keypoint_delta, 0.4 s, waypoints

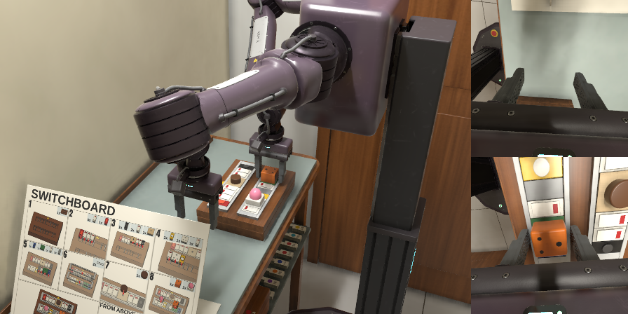R 89 844 1242, 0 100 0, -92 0 40, 56. L -94 755 938, 0 100 0, -92 0 39, 70. Base. Camera 935, -1 53 85, 100 1 0

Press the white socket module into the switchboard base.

R498497496495500503503500498 L500500500501500500501500501 B500500500
